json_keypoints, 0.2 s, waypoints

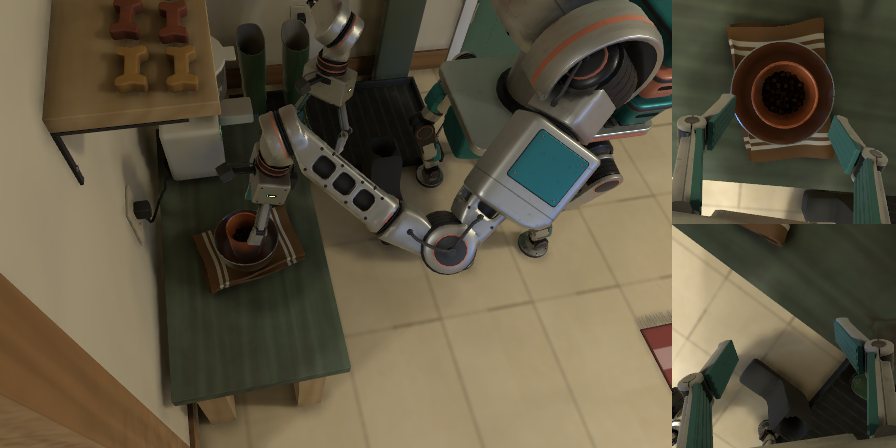R 600 58 142, 16 19 -97, 74 -67 -1, 100. L 772 245 142, 25 -2 -97, -8 -100 0, 97. Camera 792 825 1080, -17 -49 -86, -98 21 7
{"right": {"points": [581.2, 35.1, 258.1, 555.2, 98.3, 142.6, 644.7, 17.9, 141.1]}, "left": {"points": [740.9, 246.8, 258.5, 766.7, 186.1, 142.3, 776.3, 303.0, 142.5]}}

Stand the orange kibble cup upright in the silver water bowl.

{"right": {"points": [581.2, 35.5, 258.4, 555.2, 98.7, 142.8, 644.8, 18.2, 141.4]}, "left": {"points": [695.2, 248.4, 299.0, 719.6, 187.3, 182.8, 729.2, 304.1, 182.5]}}
